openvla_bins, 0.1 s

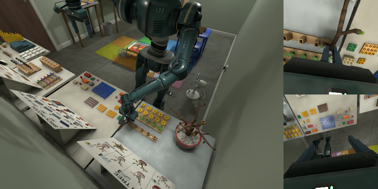R -333 -351 727, -1 65 76, -83 -42 36, 110. L -79 170 819, -1 65 76, -84 -42 36, 12. Base. Camera 779, 1 -65 -76

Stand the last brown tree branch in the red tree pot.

128 128 128 128 128 128 255 128 124 123 128 128 128 15 128 128 128
